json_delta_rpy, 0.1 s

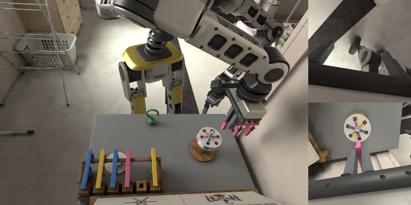R 472 -4 982, 0 0 -100, -93 36 0, 11. L 218 251 642, 0 0 -100, 26 -97 0, 110. Base. Camera 642 -372 1405, -57 34 -74, 43 90 7

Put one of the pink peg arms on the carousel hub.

{"right": {"position": {"x": -0.2, "y": 0.9, "z": -10.4}, "rotation": {"roll": -0.1, "pitch": 0.0, "yaw": -0.3}, "grip": 0.00}}
